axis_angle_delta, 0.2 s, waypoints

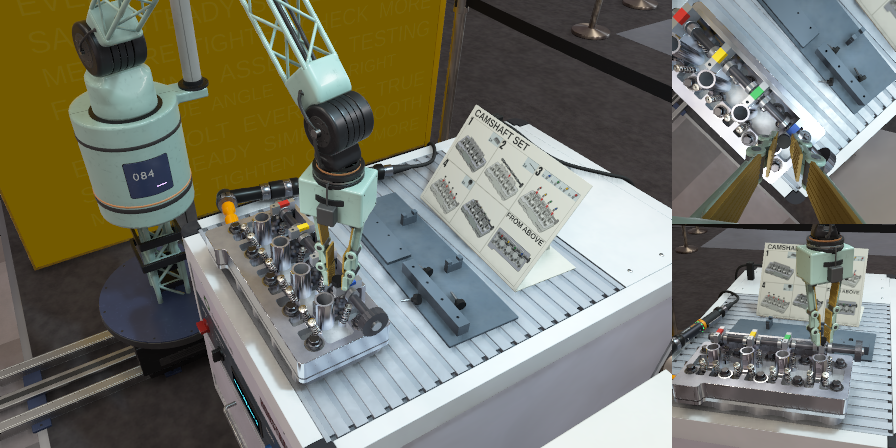R 856 199 197, 0 0 -100, 79 61 0, 25. Camera 1572 -217 995, -67 39 -63, 50 87 0

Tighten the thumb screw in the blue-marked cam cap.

position: 0.0 0.0 0.0; rotation: -0.04 -0.06 -1.00 0.1; gripper: 0.0
